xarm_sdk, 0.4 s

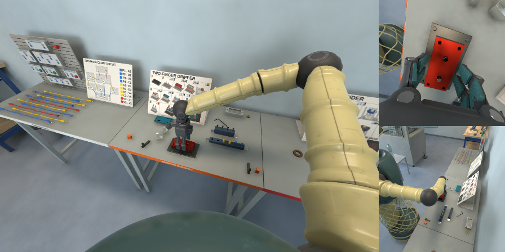R 649 -31 56, 0 0 -100, 92 -39 0, 70. Base. Head -6 45. Camera 131 -9 705, 70 -7 -71, -11 -99 0
arm.set_servo_cartesian([648.8, -30.9, 55.9, -179.8, 0.1, 67.0])
arm.set_gripper_position(530)
base.move(0.0, 0.0, 0.0)
head.move(-6.0, 45.3)

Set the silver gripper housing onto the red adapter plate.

arm.set_servo_cartesian([671.5, -64.8, 88.6, -179.8, 0.1, 67.0])
arm.set_gripper_position(560)
base.move(0.1, 0.0, 0.0)
